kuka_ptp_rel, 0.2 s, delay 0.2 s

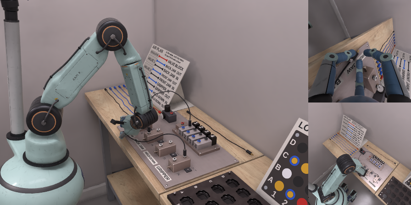R joints 24 30 131 64 60 -115, 315 48 28, 5 79 -61, 83 31 46, 24, tips 0 -20 146, 17 10 146, -18 9 146. Torso joints 255. Camera -279 -1015 755, 53 73 -44, 81 -59 -2

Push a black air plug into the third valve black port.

PTP_REL {A1 0.10, A2 0.65, A3 -0.04, A4 0.23, A5 -0.24, A6 -0.65}
GRIP(24.3)
